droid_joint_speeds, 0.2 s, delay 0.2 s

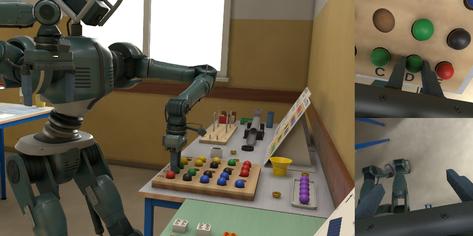R joints -7 111 31 132 -59 93 -131, 289 -300 302, 0 0 -100, 0 -100 0, 110. L joints 84 39 -106 116 -104 74 -81, 373 131 41, 0 0 -100, 34 -94 0, 27. Torso joints 354. Base. Camera 1101 -888 431, -57 80 -17, 81 59 4

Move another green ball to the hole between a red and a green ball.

[0.00, 0.00, 0.00, 0.00, 0.00, 0.00, 0.00, 0.00, 0.00, 0.00, 0.00, 0.00, 0.00, 0.00, 0.00, 0.65, 0.000, 0.000, 0.000, 0.00]
